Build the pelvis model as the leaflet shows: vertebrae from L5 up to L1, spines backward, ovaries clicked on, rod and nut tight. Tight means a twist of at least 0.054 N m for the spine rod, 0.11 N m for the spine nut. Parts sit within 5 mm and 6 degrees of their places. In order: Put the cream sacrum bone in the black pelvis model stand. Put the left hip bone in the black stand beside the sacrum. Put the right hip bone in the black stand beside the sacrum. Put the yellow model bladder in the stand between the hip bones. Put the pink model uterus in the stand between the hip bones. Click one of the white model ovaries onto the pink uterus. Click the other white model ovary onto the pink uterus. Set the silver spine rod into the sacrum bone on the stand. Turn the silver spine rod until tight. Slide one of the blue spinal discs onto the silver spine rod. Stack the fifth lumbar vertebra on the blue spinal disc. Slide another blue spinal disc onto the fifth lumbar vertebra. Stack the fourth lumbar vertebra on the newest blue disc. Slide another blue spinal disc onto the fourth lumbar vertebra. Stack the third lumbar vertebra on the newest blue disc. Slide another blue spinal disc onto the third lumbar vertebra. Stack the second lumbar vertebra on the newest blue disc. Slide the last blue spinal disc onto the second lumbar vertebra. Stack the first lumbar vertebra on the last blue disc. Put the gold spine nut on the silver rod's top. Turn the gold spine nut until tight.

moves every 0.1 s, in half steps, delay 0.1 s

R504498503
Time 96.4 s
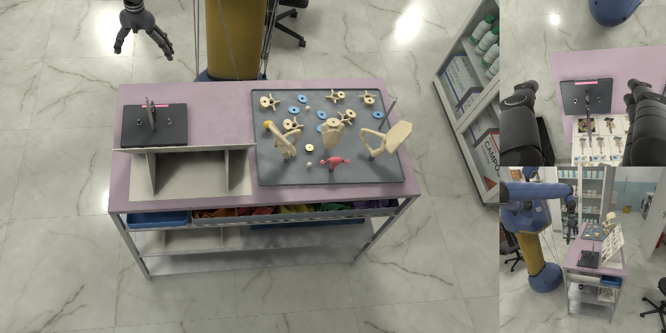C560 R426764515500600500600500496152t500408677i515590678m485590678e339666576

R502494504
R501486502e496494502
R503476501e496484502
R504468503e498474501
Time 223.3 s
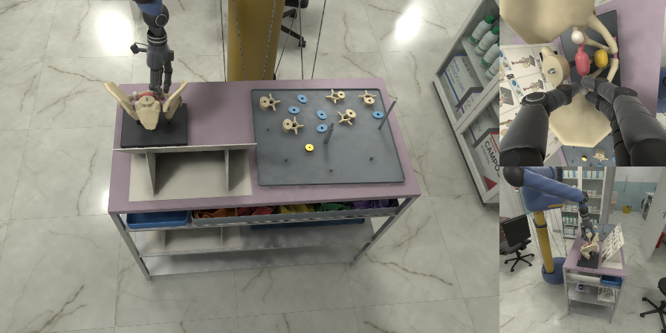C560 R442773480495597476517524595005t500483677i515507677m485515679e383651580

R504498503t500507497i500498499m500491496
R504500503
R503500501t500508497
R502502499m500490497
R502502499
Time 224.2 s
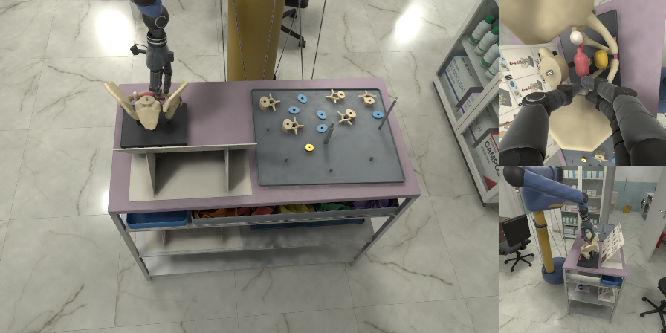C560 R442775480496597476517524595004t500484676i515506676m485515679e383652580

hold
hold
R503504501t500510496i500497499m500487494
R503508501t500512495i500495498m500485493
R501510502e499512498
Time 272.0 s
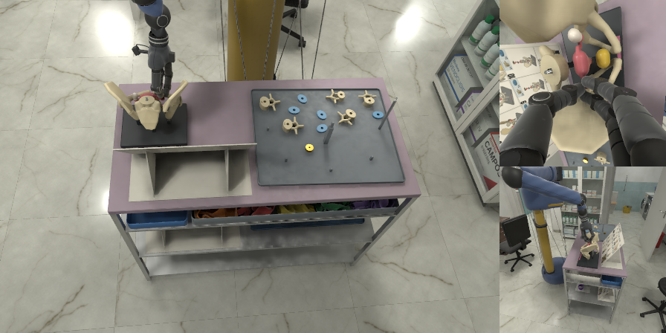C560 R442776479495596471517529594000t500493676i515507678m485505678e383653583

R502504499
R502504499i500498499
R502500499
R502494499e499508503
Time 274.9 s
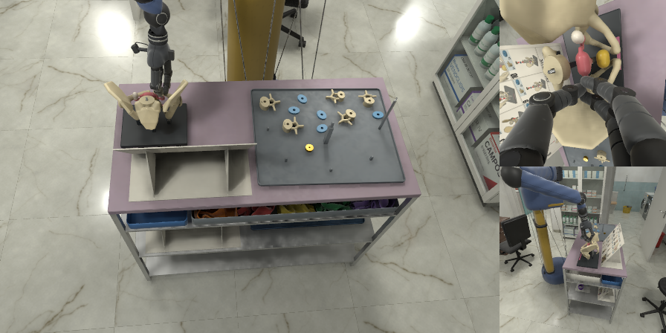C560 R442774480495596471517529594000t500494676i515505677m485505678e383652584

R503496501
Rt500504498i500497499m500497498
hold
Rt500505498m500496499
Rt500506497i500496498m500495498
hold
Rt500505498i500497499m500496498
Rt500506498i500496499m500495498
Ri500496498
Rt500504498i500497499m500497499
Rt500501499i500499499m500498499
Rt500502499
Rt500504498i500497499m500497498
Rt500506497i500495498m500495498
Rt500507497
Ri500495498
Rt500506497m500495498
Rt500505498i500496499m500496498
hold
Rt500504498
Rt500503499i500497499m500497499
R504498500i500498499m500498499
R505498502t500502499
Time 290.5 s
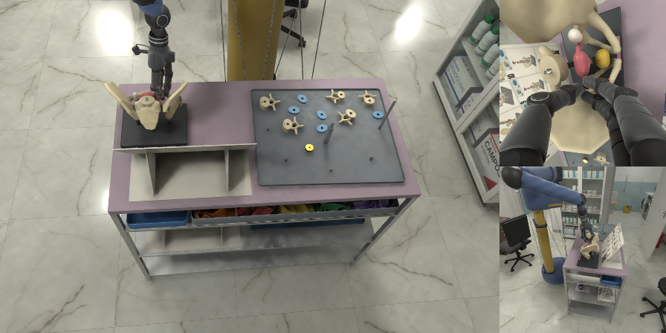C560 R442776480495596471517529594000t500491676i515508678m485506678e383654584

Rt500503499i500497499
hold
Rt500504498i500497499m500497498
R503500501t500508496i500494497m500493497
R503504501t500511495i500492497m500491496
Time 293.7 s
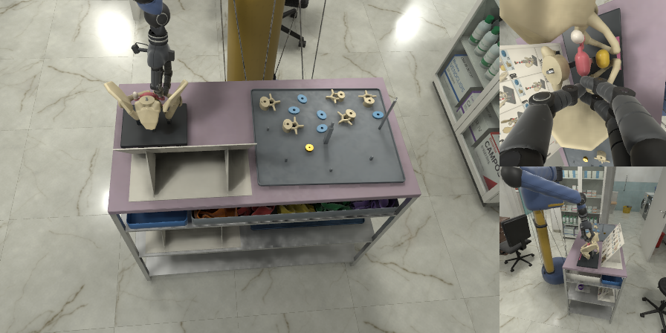C560 R442774480495596471517529594000t500494675i515505677m485505677e383652584

R503492501i500495498
R503492501t500506497m500495497e499508503
Rt500505498i500497498m500496498
Ri500496498
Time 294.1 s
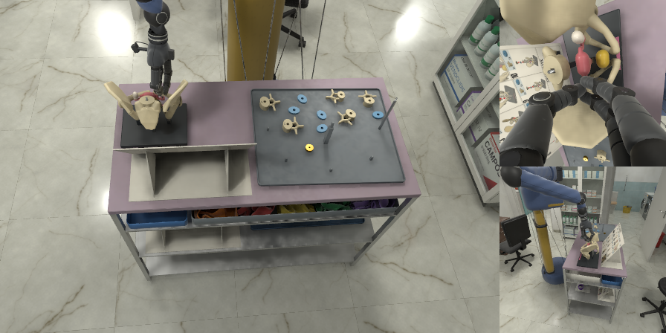C560 R442773480495596471517529594000t500494675i515505677m485504678e383652584

Rt500507497i500495498m500495498
hold
Rt500506497
Ri500496498m500495498
Rt500505498
Ri500495498
Rt500506497
Rt500505497i500496498
Rt500505498m500496498
Rt500506497i500495498m500495497
Rt500508497i500494498m500494497
hold
Rt500507497
Rt500504498i500497498m500496498
Ri500497499m500497499
hold
Ri500496498
R504498500t500503499i500497499m500497499
R508498498
R510498497t500502499i500498499
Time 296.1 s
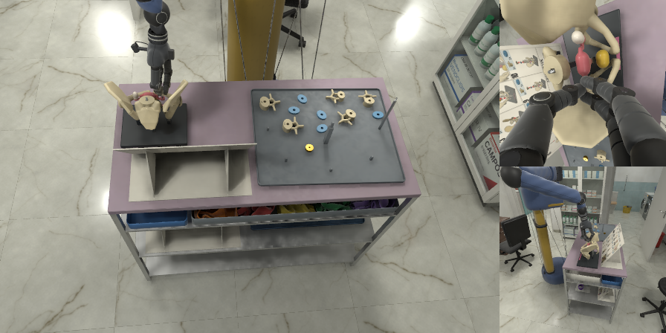C560 R442773480495596471517529594000t500494676i515505678m485505678e383653584

R508500498t500501499i500498499m500498499
R506502499
R504502498t500503499
R502502499t500504499i500497499m500497499
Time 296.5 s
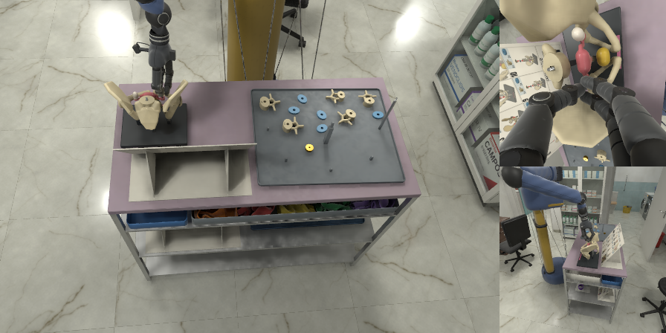C560 R443774479495596471517529594000t500493676i515505678m485505678e383653583

R501502502
R501502502t500502499i500498499m500498499
Rt500501500i500499500m500499500
Rt500501499m500499499
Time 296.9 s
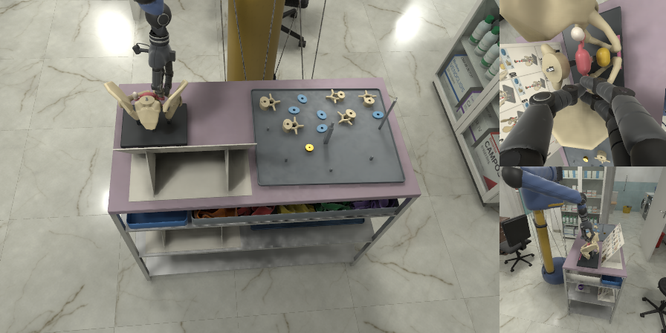C560 R443775479495596471517529594000t500493676i515504677m485505678e383653583

Rt500502499
Rt500502499m500499499
Rt500503499i500499500m500498499
Ri500499499m500497499
hold
R502502499i500499500m500498499
R502502499i500499500
R500504500
R501504502t500502499
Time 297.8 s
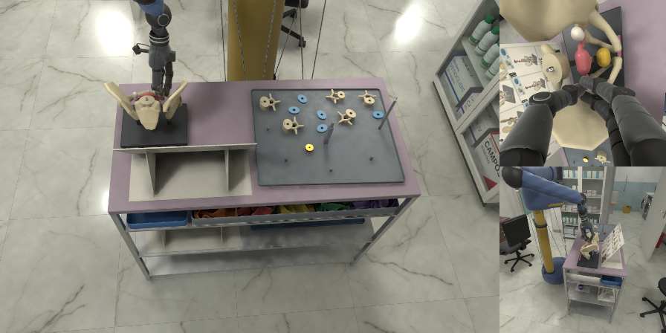C560 R443775479495596471517529594000t500493676i515504676m485505677e383653583

R503504501t500501500i500501501m500499500
R502504499t500495500i500507501m500506500
Rt500488501i500514502m500513501
Rt500485501i500515502m500514501
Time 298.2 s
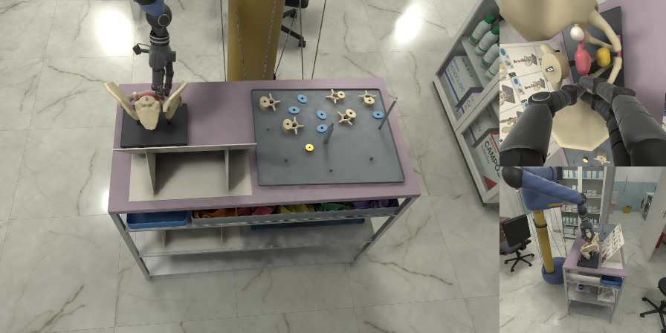C560 R443775479495596471517529594000t500489676i515505675m485510678e383653582

Ri500518503m500511500
Ri500517503m500506500
Ri500506501
Ri500501500
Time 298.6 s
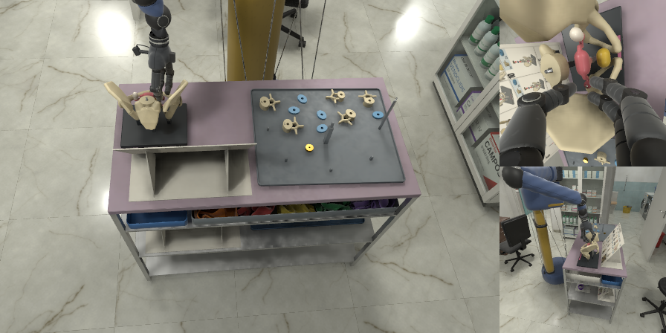C560 R443776479495596471517529594022t500478677i515523678m485521678e383653583

Ri500498500
R503498501
R501500502
Ri500499500
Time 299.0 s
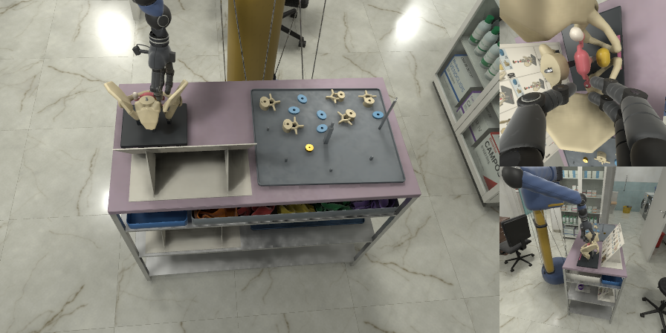C560 R443776479495596471517529594021t500477677i515522678m485521678e383653583

hold
Rt500504500i500497500m500497500
Rt500506500i500495500m500495500
Rt500506500i500495500
Rt500506500i500495500m500495500
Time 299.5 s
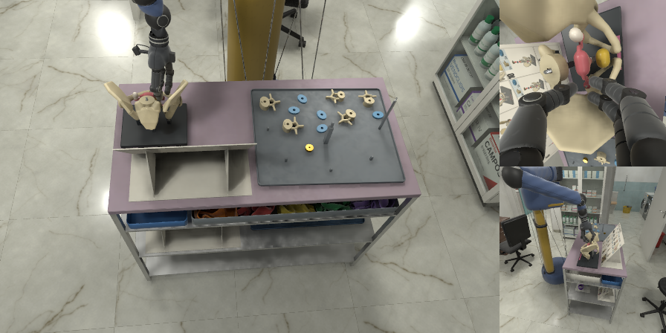C560 R443776480495596471517529594014t500482677i515518678m485518678e383653583

Rt500506500i500495500m500495500
Rt500506500i500495500m500495500
Rt500506500i500495500m500495500
Ri500495500m500495500
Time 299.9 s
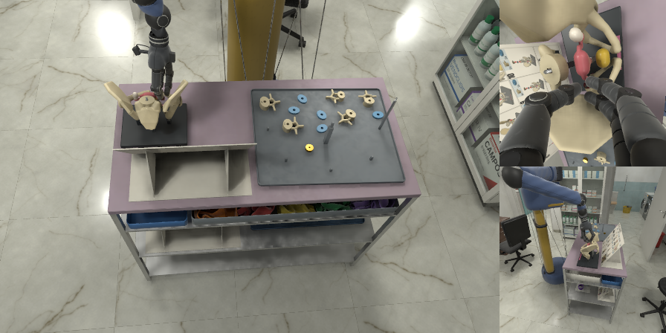C560 R443776480495596471517529594001t500489677i515512678m485512678e383653583

Ri500495500m500495500
Rt500504498i500497499m500498499
Rt500504498i500497499m500497499
hold
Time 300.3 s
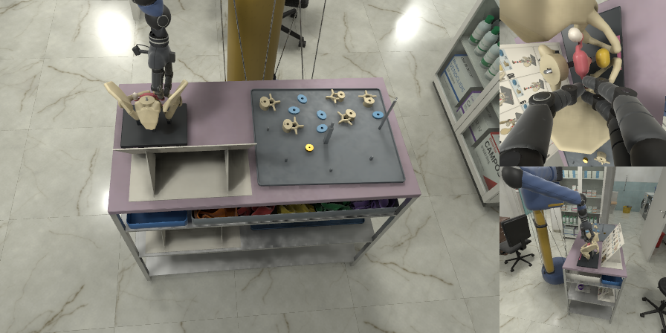C560 R443776480495596471517529594000t500493676i515508678m485508678e383653583

Rt500504499i500497499m500497499
hold
Rt500503499m500498499
Rt500501499i500499499m500499499
Rt500502499i500498499m500498499
R504500500t500507497i500494498m500495498
R504504498t500511494i500491496m500491496
R502506499t500511495m500492497
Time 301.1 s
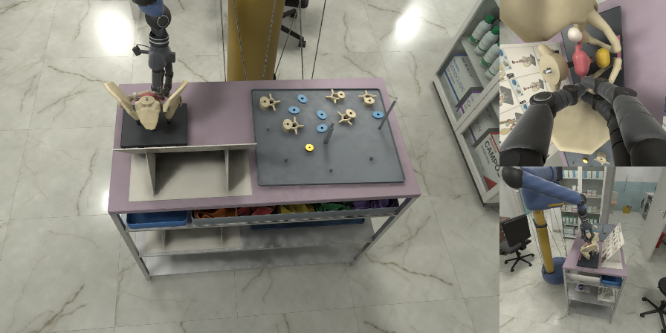C560 R443776479495596471517529594000t500495676i515506677m485507677e383653583

Rt500507497i500496498m500496498
R502498499t500503499i500499500m500498500
R502492499e500508504
R502488499
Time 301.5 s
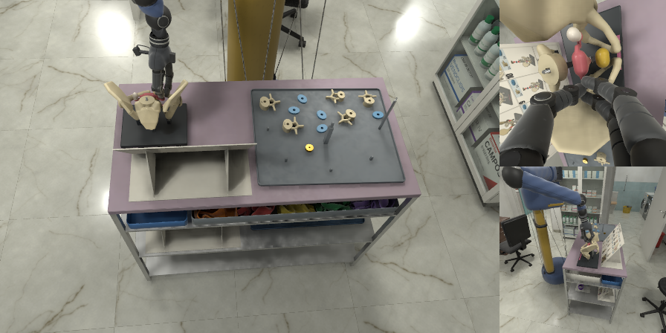C560 R443776480495596471517529594000t500495676i515507677m485507678e383654583

R503488501
Rt500500499i500499499m500499499
R503496501t500501499i500498499
Rt500502499i500497499m500498499
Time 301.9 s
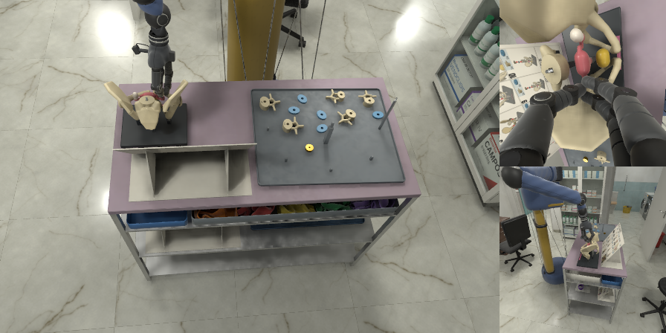C560 R443775480495596471517529594000t500494676i515507677m485507677e383653584

Rt500506497i500495498m500496498
R504496500m500495498
R505494502t500507497i500495498m500495498
R504492503t500507497i500494498m500494498
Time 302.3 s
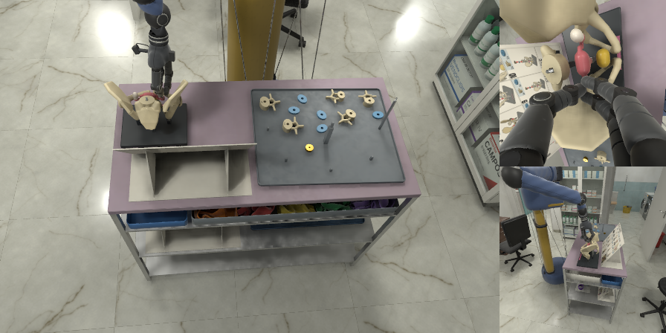C560 R443775480495596471517529594000t500495675i515506677m485506677e383653583

R501492502t500508497
R500492500t500508496m500494497
R502494499t500506497i500495498m500495498
hold
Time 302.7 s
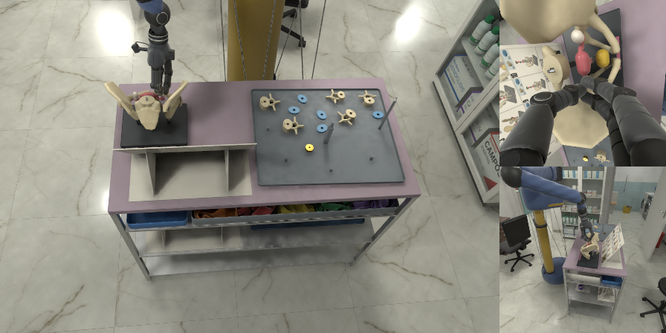C560 R442774480495596471517529594000t500495675i515506677m485506677e383652584

Rt500507497
Ri500494497
hold
Rt500506497i500495498
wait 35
R503484501
R503468501
R505448502e500484509
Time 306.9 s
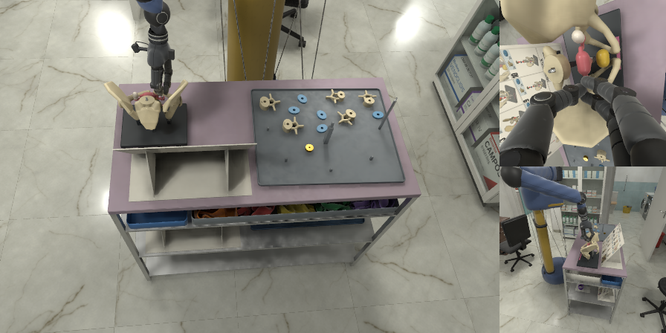C560 R442772480495596471517529594000t500495675i515506677m485506677e383650585

R506434503e499482512
R506446506500502500500e501480511
R500466509502506499500t500505497i500496498m500496498e500488509
R495490516503512496500t500490502i500511502m500510502
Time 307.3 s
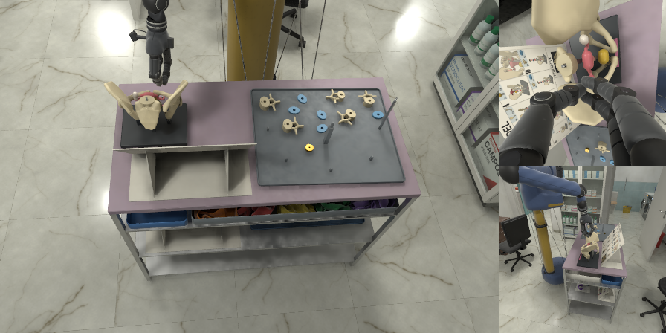C560 R443761481495596471518529594000t500495675i515506677m485506677e383647588

R491506525503518494500t500464505i500533504m500537504
R484526542505528493500t500447503i500550503m500554502
R476536558504536491500t500449499m500543500e501516545
R473548569506544490500t500470497i500528498m500527497e503524557
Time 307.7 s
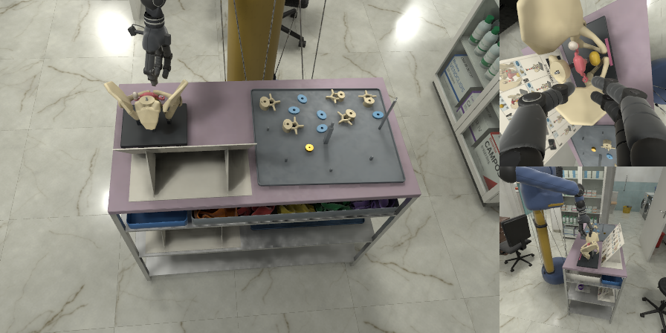C560 R439764488495597475535525590066t500455680i515542681m485545681e383647595

R471558574508548489500t500486497i500517497m500514497e504498541
R471564574510552488500e504448507
R473570573511556487500e504418473
R474572566511556487500t500499500e503418446
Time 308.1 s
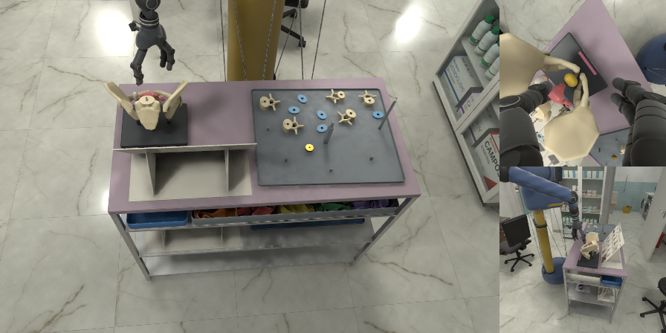C560 R432777504495598482568516572108t500434676i515564679m485565678e384639598

R472574562514556488500e505428427
R469570557513552491500e504460435
R471562552512548493500
R479552541511540494500
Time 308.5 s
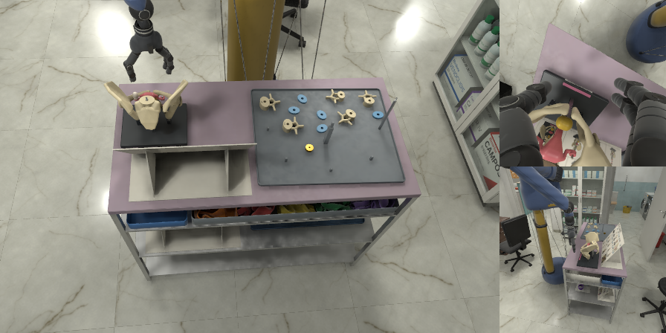C560 R425793517498600494592505540110t500433677i515565678m485566678e384630587

R487542532509530495500
R494528519507520496500
R500514509504512500500
R503504501
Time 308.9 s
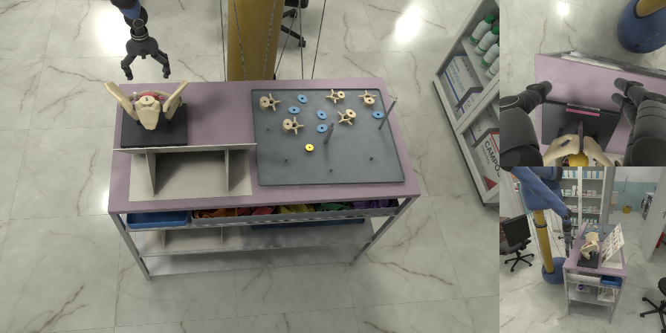C560 R422802523500600499598500521110t500433677i515565678m485566678e384633586

R504500500
R503498501500500500500
hold
hold
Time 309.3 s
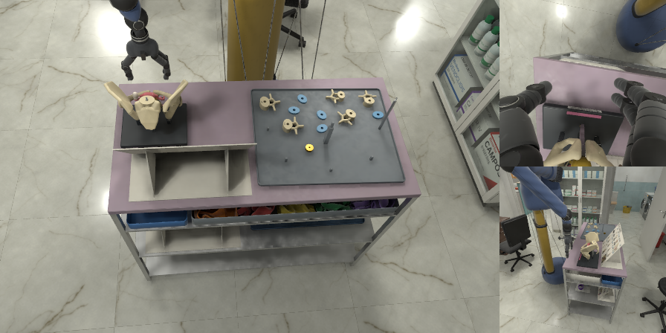C560 R422802523500600500598500519110t500433677i515565678m485566678e384634585

R500498496502496499500
R494496489501490497500e499504489
R484494479503480496500e500500487
R471490470503470496500
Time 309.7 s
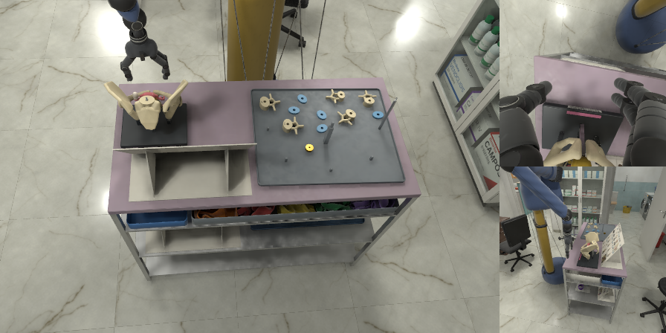C560 R421802522501600501597498524110t500433677i515565678m485566678e384633584

R453488462502460492500
R436484457502452490500e504480461
R419478454501444488500e505480459
R408476451500438487500e506478447
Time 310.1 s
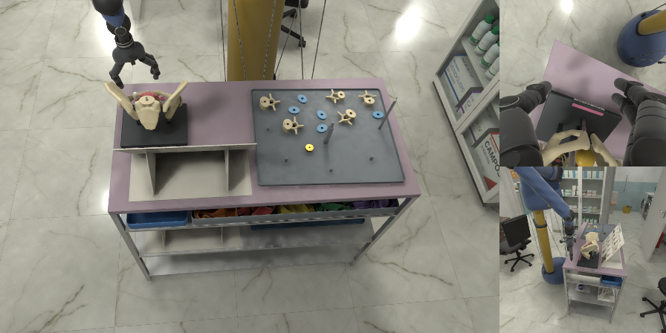C560 R412800515506600503587493549110t500433677i515565678m485566678e385630579

R412480440499436485500e509486427
R421484428499434485500e512496408
R437494420497434486500e515508392
R452502417494434485500e521514382
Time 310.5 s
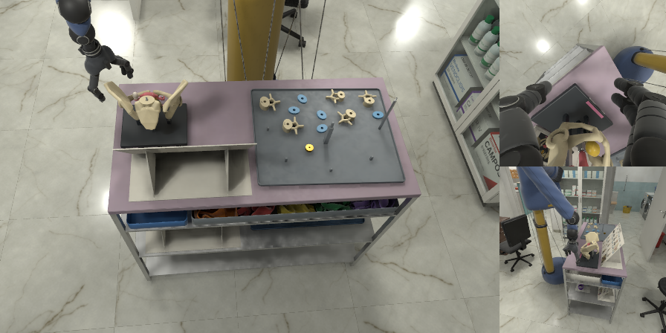C560 R391796499516598509548484586110t500433677i515565678m485566678e388625560

R465510408493432483500e526528373
R475514402493432483500
R489520397491434482500
R498526397491436482500
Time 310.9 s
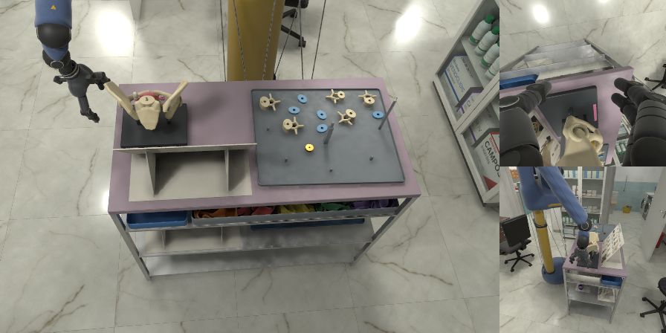C560 R384799479524596515497485599110t500433677i515565678m485566678e395631533

R500526407490442485500
R501520420490450485500
R496512437491458487500
R494506454493468490500
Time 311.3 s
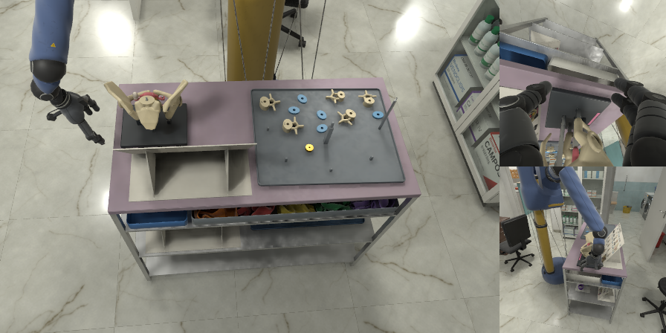C560 R384805459529593520456495589110t500433677i515565678m485566678e405641512

R492502472494478494500
R493498483495488496500
hold
R501498502500498500500
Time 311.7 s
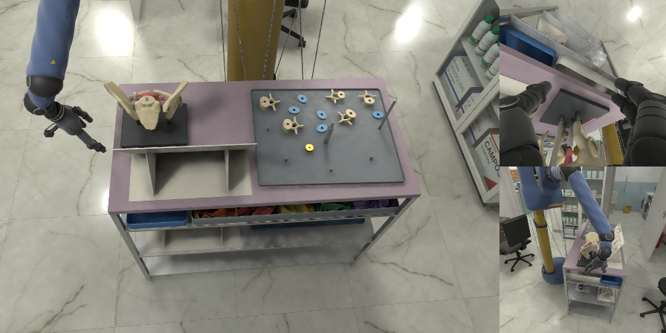C560 R382806453531593522443500582110t500433677i515565678m485566678e408644508

R502498504
hold
hold
hold
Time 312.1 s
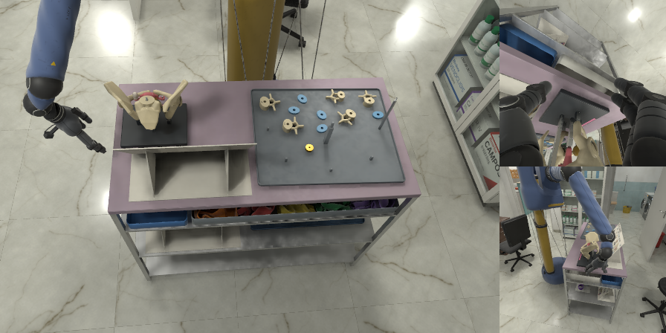C560 R382806453530593522442500582110t500433677i515565678m485566678e408645507

R500496504
R498494505
hold
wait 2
R497494504497502504500
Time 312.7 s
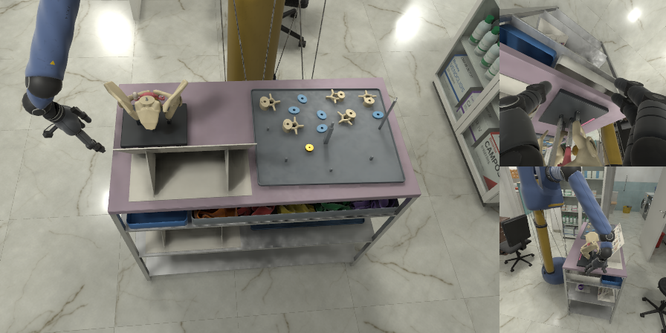C560 R382806453530593522442500582110t500433677i515565678m485566678e408644507

R493492504494504510500
R486488507491506518500e485490524
R475484509487508527500
R465480512482512539500
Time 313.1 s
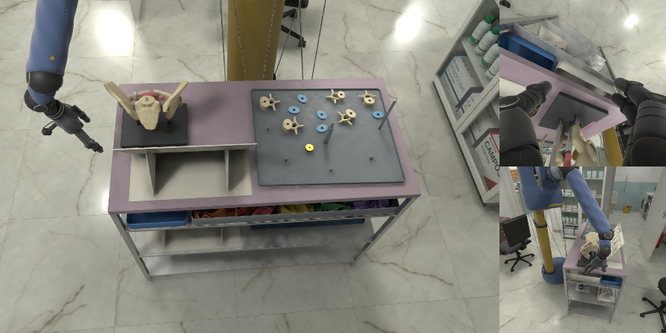C560 R379805454522596517445498584110t500433677i515565678m485566678e404639515

R462478513479514545500
R457476514473514548500
R458476511473514548500e481472546
R463478511477514542500
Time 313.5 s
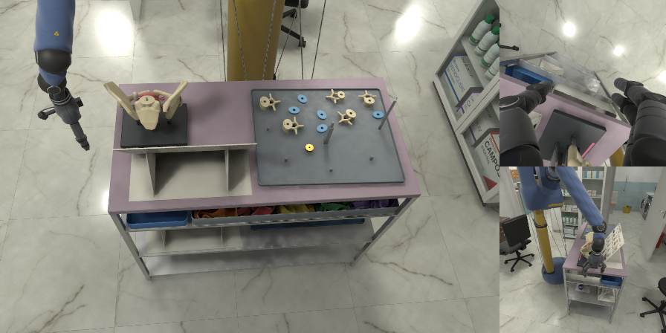C560 R369800455490600499455496589110t500433677i515565678m485566678e398628528

R472482506480510531500
R480488504486506521500
R490492503491504514500
hold
